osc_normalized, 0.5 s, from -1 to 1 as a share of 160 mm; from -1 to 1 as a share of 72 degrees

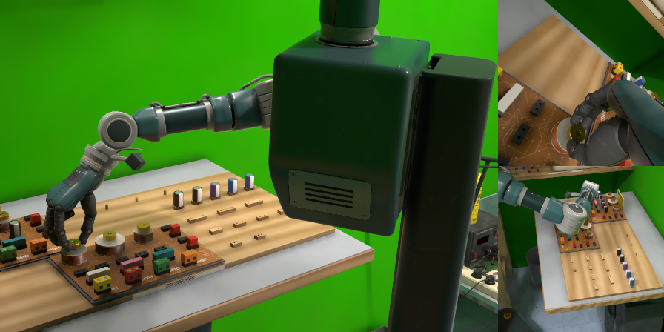R 561 -135 62, 0 0 -100, 53 85 0, 18, tips 14 29 124, 24 62 125, 7 63 124, -10 43 56, -22 41 51. Base. Camera -150 931 705, 31 -88 -36, -94 -35 4

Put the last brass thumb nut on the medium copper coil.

[-0.001, -0.002, -0.001, 0.001, -0.004, -0.706, 0.94, 0.008, 0.003, 0.002, 0.000, 0.000, 0.000, -0.002, -0.006, 0.000, 0.000, 0.000, 0.000, -0.002, 0.007, -0.007, 0.000, 0.000, 0.000]
